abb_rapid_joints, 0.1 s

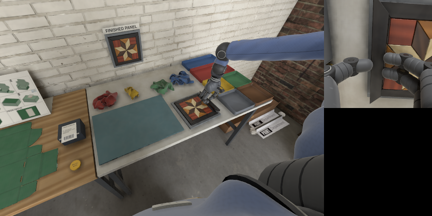R joints 103 66 -123 101 -69 1 25, 683 -560 848, 0 0 -100, -15 99 0, 17, tips 0 -21 159, 15 19 161, -15 19 161. Torso joints 722. Camera 131 -34 1536, 63 -21 -74, -31 -95 0
MoveAbsJ [103.4,65.9,-123.3,100.6,-68.5,1.1,24.6], vmax, fine, tool0;
g_MoveTo 17.4;
Set_thumb [0.0,-21.1,159.1];
Set_index [15.2,18.8,160.7];
Set_middle [-15.2,18.8,160.9];
Set_torso [722.2];

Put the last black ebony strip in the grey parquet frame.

MoveAbsJ [102.7,66.0,-123.2,100.6,-67.6,0.6,24.6], vmax, fine, tool0;
g_MoveTo 2.6;
Set_thumb [0.0,-11.3,153.9];
Set_index [15.2,10.9,157.2];
Set_middle [-15.2,10.8,157.4];
